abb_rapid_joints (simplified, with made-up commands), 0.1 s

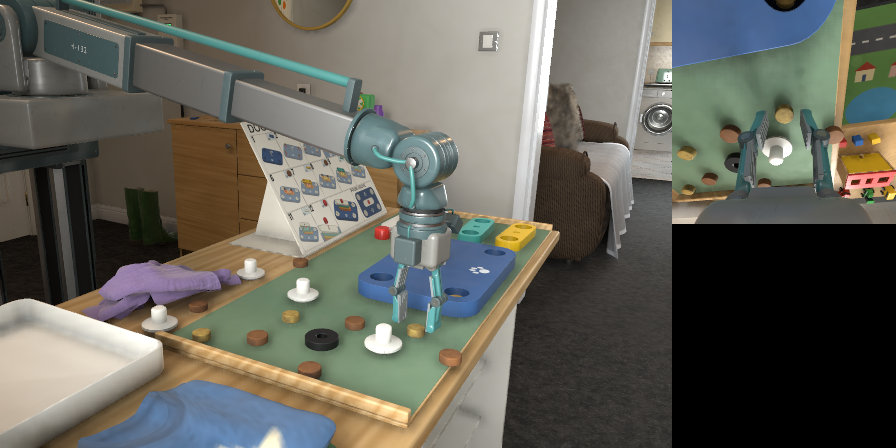R joints 7 78 201 201 0 -78 -87, 887 -98 36, 0 0 -100, 98 -17 0, 42. Torso joints 712. Camera 1121 -847 389, -42 87 -27, 90 44 1
MoveAbsJ [6.7,78.1,200.6,200.6,0.0,-78.2,-86.6], v10, fine, tool0;
g_MoveTo 41.8;
Set_torso [711.7];

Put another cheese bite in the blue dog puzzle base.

MoveAbsJ [6.6,77.6,201.2,201.2,0.0,-77.6,-86.6], v60, fine, tool0;
